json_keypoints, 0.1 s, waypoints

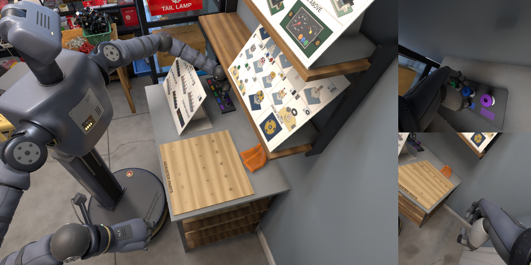R 442 -300 352, 0 0 -100, 76 65 0, 11, tips 17 28 107, 17 66 108, 6 43 74, -10 40 66, -21 39 60. L 482 605 66, -2 -14 -99, -12 -98 14, 30, tips 15 -24 125, 24 -69 125, 6 -70 125, -10 -40 66, -21 -40 59. Base. Camera 661 -401 1082, -19 55 -81, 95 31 -1
{"right": {"points": [442.3, -301.0, 471.5, 430.0, -310.5, 351.5, 453.8, -290.3, 351.6], "thumb": [17.0, 28.3, 106.6], "index": [17.3, 65.9, 108.3], "middle": [6.4, 43.3, 73.9], "ring": [-9.6, 40.1, 65.8], "little": [-20.9, 39.0, 59.6]}, "left": {"points": [484.1, 621.8, 184.6, 479.0, 580.4, 69.3, 485.2, 629.6, 62.3], "thumb": [15.2, -24.3, 124.5], "index": [23.7, -69.3, 125.4], "middle": [6.0, -69.5, 125.2], "ring": [-9.7, -40.3, 65.9], "little": [-21.1, -39.5, 59.1]}, "base": [0.0, 0.0, 0.000]}

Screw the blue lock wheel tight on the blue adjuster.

{"right": {"points": [442.5, -300.3, 471.4, 430.1, -310.0, 351.4, 454.2, -289.5, 351.4], "thumb": [17.0, 28.4, 106.6], "index": [17.1, 65.8, 108.2], "middle": [6.4, 43.4, 73.1], "ring": [-9.6, 40.0, 65.7], "little": [-21.3, 39.1, 58.9]}, "left": {"points": [484.2, 621.9, 184.5, 479.1, 583.2, 68.8, 485.2, 627.1, 62.5], "thumb": [15.2, -29.3, 124.5], "index": [23.7, -65.3, 125.4], "middle": [6.0, -65.5, 125.2], "ring": [-9.7, -41.2, 65.4], "little": [-20.8, -39.6, 59.2]}, "base": [0.0, 0.3, 0.001]}
